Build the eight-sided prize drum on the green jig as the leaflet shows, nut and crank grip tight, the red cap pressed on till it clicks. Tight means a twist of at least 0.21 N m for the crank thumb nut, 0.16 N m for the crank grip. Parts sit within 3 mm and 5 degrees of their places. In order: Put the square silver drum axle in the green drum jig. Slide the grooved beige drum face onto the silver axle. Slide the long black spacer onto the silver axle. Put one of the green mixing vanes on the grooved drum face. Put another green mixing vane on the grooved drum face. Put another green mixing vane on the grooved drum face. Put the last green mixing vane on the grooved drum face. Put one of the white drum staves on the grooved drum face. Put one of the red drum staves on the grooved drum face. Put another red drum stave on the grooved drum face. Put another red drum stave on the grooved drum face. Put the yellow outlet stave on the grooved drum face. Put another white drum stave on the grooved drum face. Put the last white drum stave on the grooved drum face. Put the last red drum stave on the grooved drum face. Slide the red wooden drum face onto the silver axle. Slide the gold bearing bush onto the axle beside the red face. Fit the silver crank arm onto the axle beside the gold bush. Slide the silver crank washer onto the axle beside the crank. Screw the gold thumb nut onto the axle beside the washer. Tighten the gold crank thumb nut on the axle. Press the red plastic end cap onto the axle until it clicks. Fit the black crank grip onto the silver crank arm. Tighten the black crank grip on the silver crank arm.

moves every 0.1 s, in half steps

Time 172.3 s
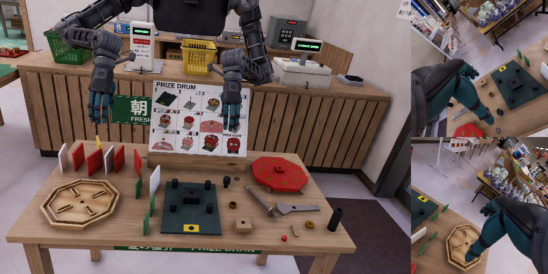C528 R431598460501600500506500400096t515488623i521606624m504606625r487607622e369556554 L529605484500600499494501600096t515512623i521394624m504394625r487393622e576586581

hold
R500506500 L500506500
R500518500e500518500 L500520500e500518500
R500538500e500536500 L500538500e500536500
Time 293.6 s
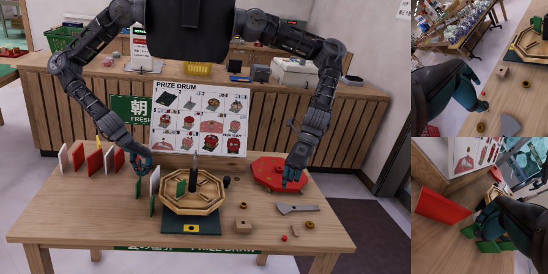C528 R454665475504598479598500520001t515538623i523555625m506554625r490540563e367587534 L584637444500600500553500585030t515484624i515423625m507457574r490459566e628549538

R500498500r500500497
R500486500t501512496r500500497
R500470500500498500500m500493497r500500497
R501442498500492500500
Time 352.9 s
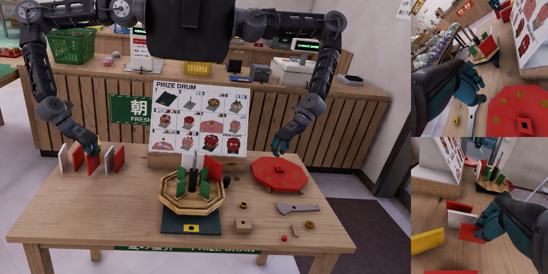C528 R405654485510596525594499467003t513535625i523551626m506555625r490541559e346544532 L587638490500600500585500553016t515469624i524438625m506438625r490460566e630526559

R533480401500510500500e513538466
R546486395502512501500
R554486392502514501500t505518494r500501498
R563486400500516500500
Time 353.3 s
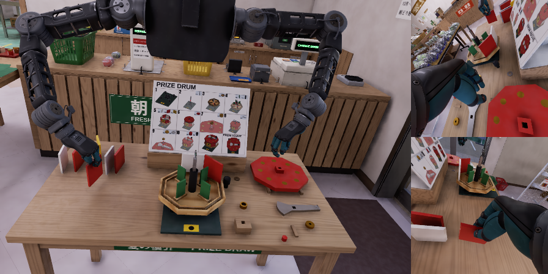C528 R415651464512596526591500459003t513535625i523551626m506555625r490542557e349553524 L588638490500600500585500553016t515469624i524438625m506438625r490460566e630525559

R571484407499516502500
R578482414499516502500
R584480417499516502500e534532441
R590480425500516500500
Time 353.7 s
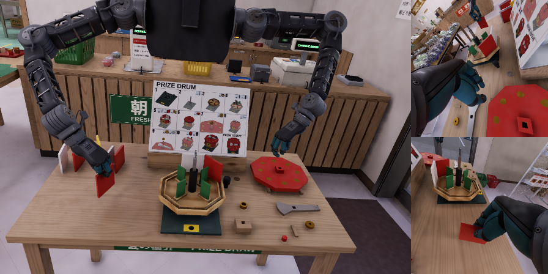C528 R432647447514596524586501449003t514535625i523551626m506555625r490542556e356562513 L588638490500600500585500553016t515469624i524438625m506438625r490460566e630525559

R593480432500516500500
R599480442500516500500
R603480447497516501500
R608480454499516502500
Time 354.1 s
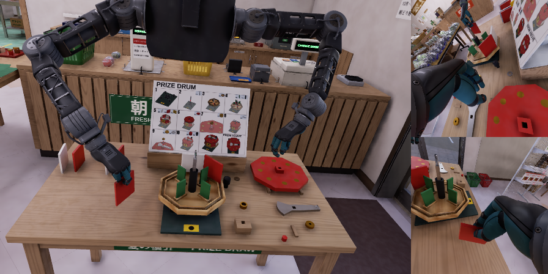C528 R449643436516596523581501441003t514535625i523551626m506555625r490542556e365567501 L588638490500600500585500553016t515469624i524438625m506438625r490460566e630526559

R611480461500516500500e557516443
R612480468500516500500
R613482474500516500500
R617486483500516500500
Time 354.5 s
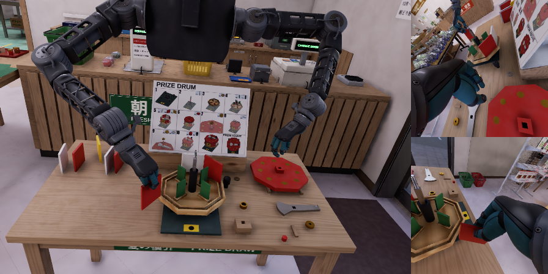C528 R475639429518596522573502432003t514535625i523551626m506555625r490542556e378571490 L587638490500600500585500553016t515469624i524438625m506438625r490460566e630525559

R617488490500516500500
R618490497499516502500
R617492502499516502500
R619496510500512500500e583524472
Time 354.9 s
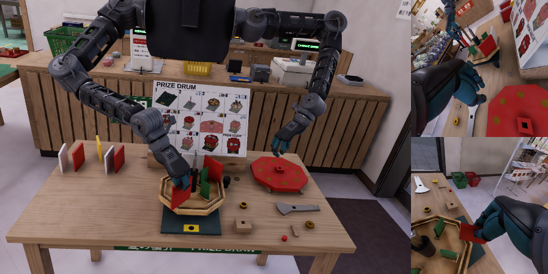C528 R499637429520596520565502424003t514535625i523551626m506555625r490542556e394577483 L588638490500600500585500553016t515469624i524438625m506438625r490460566e630525559

R617500518500510500500e585522478
R612504526498506499500e583522486 L500500500
R604510533e580522494
R582516534e564520501
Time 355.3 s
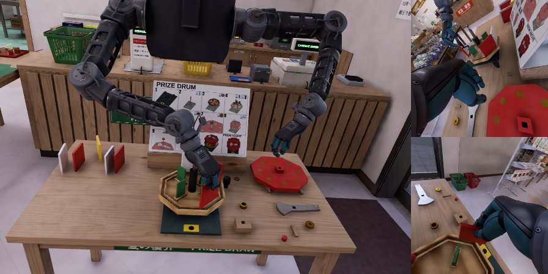C528 R521639434521596519563502422003t514535625i523551626m506555625r490542556e411581480 L588638490500600500585500553016t515469624i524438625m506438625r490460566e630526559

R553518531t506519494r500501500e542516504
R525514521
R508508510
hold
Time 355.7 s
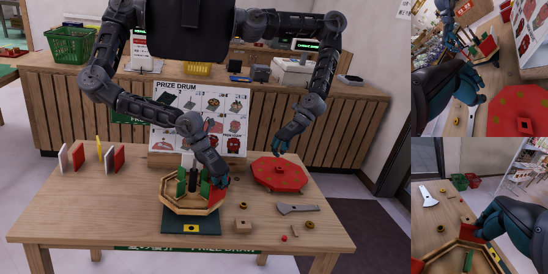C528 R526641438521596519563502422003t514535625i523552626m506555625r490543556e416583481 L588638490500600500585500553016t515469624i524438625m506438625r490460566e630526559

R500500500
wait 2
R496504502
R492508505503500499500
R490512508
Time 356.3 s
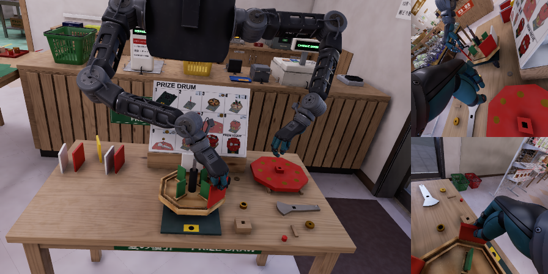C528 R526642439521596520563502422003t514536625i523552626m506555625r490543556e416584481 L588638490500600500585500553016t515469624i524438625m506438625r490460566e630526559

R491510507
R495506504501500498500
hold
R500504500
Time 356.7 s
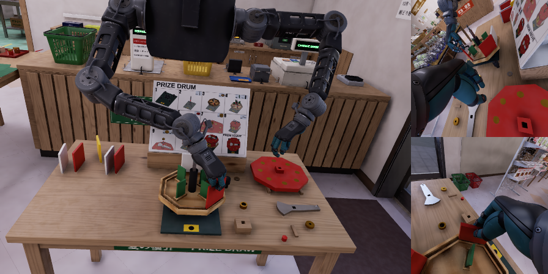C528 R525643440522595520563502422003t514536625i523552626m506555625r490543556e414584482 L588638490500600500585500553016t515469624i524438625m506438625r490460566e630526559

R500508500
R499512502
R500512500
R500512500
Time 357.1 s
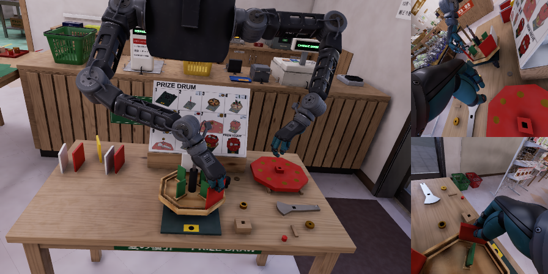C528 R525645440522595521563502422003t514536625i523552626m506555625r490543556e415585483 L588638490500600500585500553016t515469624i524438625m506438625r490460566e630526559

R500510500
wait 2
Rt504514496i500498499m500495498
Rt501505499i500499500m500498499
Rt500499500i500501500m500501500
